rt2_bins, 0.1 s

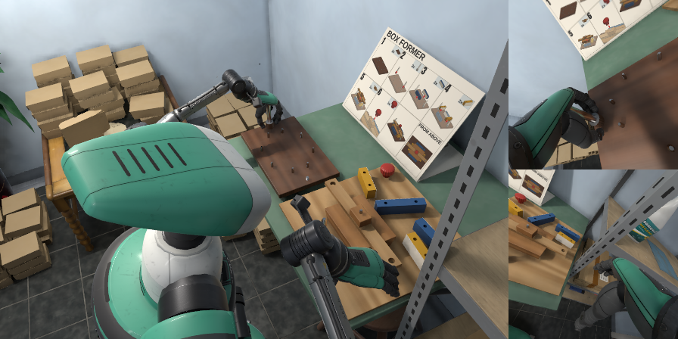R 381 -104 1005, 0 0 -100, 100 0 0, 96, tips 15 -12 123, 21 106 124, 4 106 125, -13 107 122, -28 104 102. L 368 616 844, -1 0 -100, -94 -33 1, 32, tips 16 -23 124, 23 -70 125, 6 -70 125, -10 -41 66, -21 -39 59. Base. Camera 165 -477 1743, 9 70 -71, 98 -20 -8

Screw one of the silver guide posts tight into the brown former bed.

0 128 128 128 128 128 128 0 128 128 128 128 128 128 128 128 128 128 128 128 128 128 128 129 128 128 127 128 169 169 128 128 128 128 128 128 128 128 128 128 128 128 128 128 128 128 128 128
